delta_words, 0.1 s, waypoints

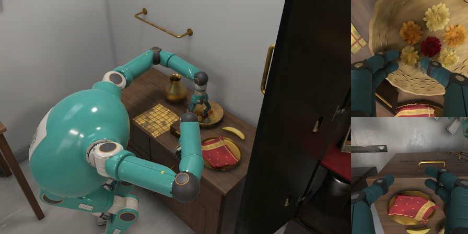R 46 1076 913, 0 100 0, -72 0 70, 52, tips 0 -35 145, 12 34 146, -12 34 147. L 119 1169 1322, 0 100 0, 98 0 19, 36, tips 0 28 145, 12 -26 146, -12 -26 146. Base. Camera 1213, 0 67 74, 100 1 0

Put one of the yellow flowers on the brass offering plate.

R close 1t500500500i500499500m500501499 L right 1 down 8 away 1t500500501i500500500m500500500 B500500501
